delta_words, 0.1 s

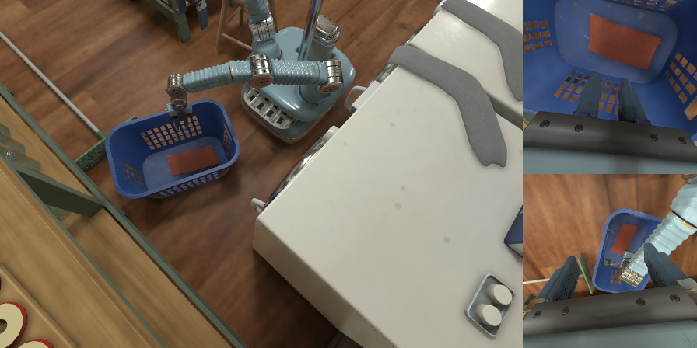R -199 649 793, 0 100 0, 74 0 -67, 94. L -313 1041 599, -14 97 -19, 91 20 36, 28. Camera 1371, 5 94 33, 100 -5 0

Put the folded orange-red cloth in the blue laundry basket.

done
